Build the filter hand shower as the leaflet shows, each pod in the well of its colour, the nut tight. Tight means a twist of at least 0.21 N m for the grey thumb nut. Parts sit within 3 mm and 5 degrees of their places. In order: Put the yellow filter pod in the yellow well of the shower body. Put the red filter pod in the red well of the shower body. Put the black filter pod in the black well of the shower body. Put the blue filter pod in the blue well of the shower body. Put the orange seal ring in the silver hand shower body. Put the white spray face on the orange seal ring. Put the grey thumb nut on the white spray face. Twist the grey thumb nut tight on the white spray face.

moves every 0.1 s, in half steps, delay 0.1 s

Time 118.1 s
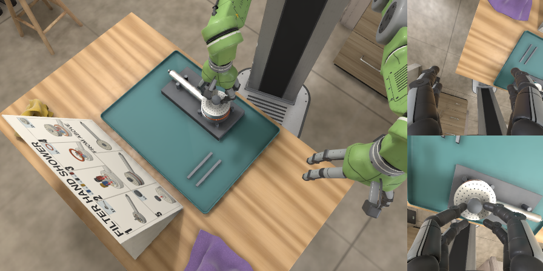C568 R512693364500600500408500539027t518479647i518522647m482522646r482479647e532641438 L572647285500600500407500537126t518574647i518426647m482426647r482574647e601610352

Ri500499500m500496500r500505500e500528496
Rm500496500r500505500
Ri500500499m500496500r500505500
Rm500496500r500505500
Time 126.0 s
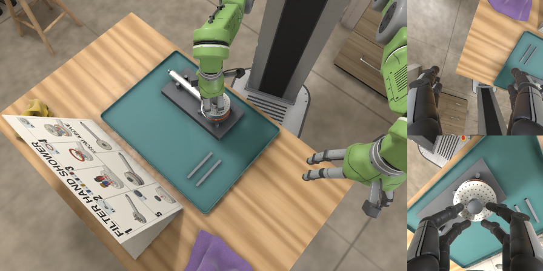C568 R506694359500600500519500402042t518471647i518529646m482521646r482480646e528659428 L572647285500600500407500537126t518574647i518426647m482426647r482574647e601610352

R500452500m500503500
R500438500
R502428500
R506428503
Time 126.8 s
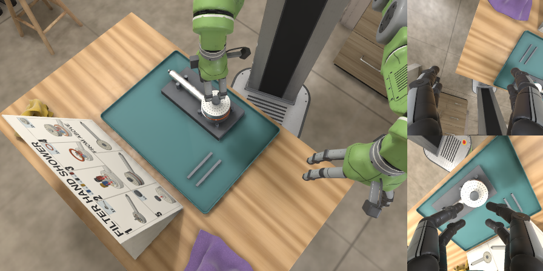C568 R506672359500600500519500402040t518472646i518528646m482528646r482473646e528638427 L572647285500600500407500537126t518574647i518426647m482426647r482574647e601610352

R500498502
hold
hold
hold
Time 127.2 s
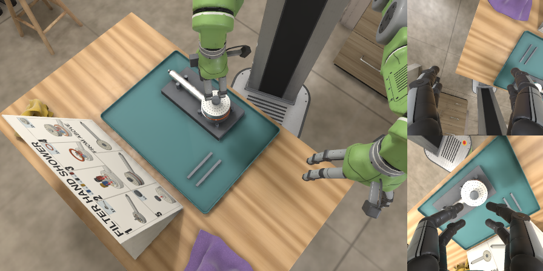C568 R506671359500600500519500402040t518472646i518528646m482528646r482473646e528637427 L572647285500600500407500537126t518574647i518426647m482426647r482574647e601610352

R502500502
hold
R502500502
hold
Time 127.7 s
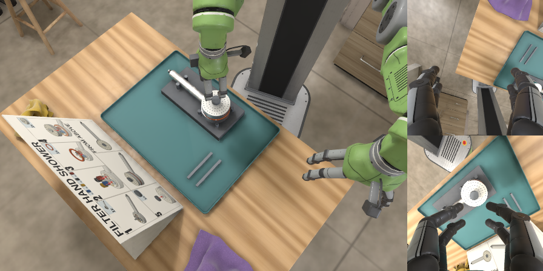C568 R506671359500600500519500402040t518472646i518528646m482528646r482473646e528637427 L572647285500600500407500537126t518574647i518426647m482426647r482574647e601610352

done
